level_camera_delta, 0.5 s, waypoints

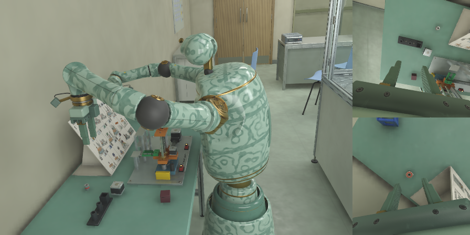R -374 602 1625, 0 100 0, 76 0 -65, 48. L -323 407 890, -1 100 0, 15 0 99, 46. Base. Camera 704, -3 37 93, 100 8 0

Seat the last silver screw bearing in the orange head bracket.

R487573499500502500500 L500500500 B500500500
